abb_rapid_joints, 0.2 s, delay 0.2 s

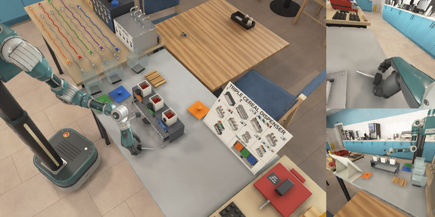R joints 15 1 79 89 -45 -59 85, 178 -642 35, 23 -36 -90, -85 -53 0, 54, tips 15 12 124, 24 81 126, 6 81 125, -10 40 66, -21 39 59. Torso joints 791. Base. Camera -283 -1125 1320, 48 33 -82, 57 -82 0
MoveAbsJ [14.7,0.5,79.1,89.0,-44.6,-59.4,85.2], vmax, fine, tool0;
g_MoveTo 53.7;
Set_thumb [14.7,12.4,124.5];
Set_index [24.2,80.9,125.6];
Set_middle [6.4,81.2,125.4];
Set_ring [-9.6,40.0,65.7];
Set_little [-21.5,38.9,59.4];
Set_torso [790.8];
Set_base [0.0,0.0,0.0];

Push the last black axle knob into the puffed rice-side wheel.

MoveAbsJ [14.7,1.3,79.2,86.4,-45.3,-57.9,86.6], vmax, fine, tool0;
g_MoveTo 52.8;
Set_thumb [14.7,13.7,124.5];
Set_index [24.1,80.3,125.6];
Set_middle [6.4,79.8,125.4];
Set_ring [-9.6,40.0,65.9];
Set_little [-21.2,39.3,58.6];
Set_base [-0.1,0.1,0.0];
